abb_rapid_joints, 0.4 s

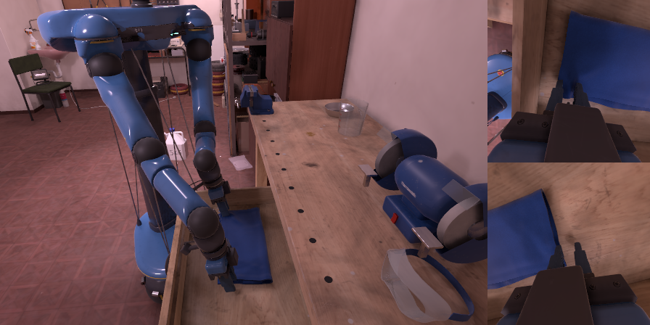R joints 13 49 37 11 -76 -50, 726 -319 33, 21 14 -97, 58 -81 0, 24. L joints -43 28 75 -15 -102 85, 503 -101 32, 18 17 -97, 71 -71 0, 24. Torso joints 572. Camera 1094 -683 718, -56 66 -50, 77 64 -2
T_ROB_R: MoveAbsJ [12.7,49.5,36.7,11.1,-76.3,-49.9], vmax, fine, tool0;
T_ROB_R: g_MoveTo 23.7;
T_ROB_L: MoveAbsJ [-43.0,28.1,75.0,-14.9,-101.9,84.6], vmax, fine, tool0;
T_ROB_L: g_MoveTo 23.6;
Set_torso [571.6];

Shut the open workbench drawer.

T_ROB_R: MoveAbsJ [12.4,46.4,49.1,10.8,-85.5,-47.7], vmax, fine, tool0;
T_ROB_R: g_MoveTo 42.8;
T_ROB_L: MoveAbsJ [-43.0,30.5,77.6,-15.3,-106.8,83.3], vmax, fine, tool0;
T_ROB_L: g_MoveTo 42.7;
